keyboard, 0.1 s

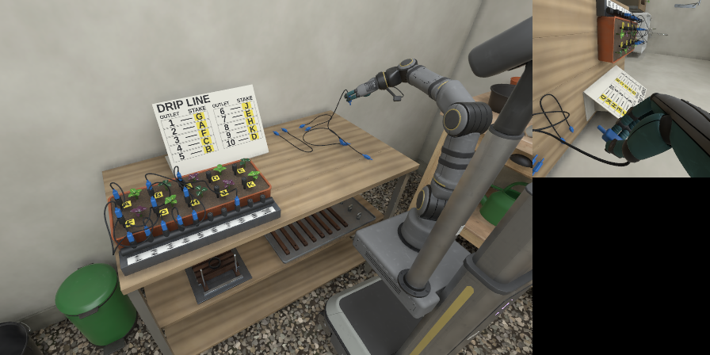R 332 451 1057, -38 65 66, -88 -3 -48, 8, tips 13 29 105, 17 50 105, 4 50 105. Base. Camera 1544, 0 63 78, 100 0 0

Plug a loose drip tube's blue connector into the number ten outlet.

> a1 r7 w3 i1 j1 x8
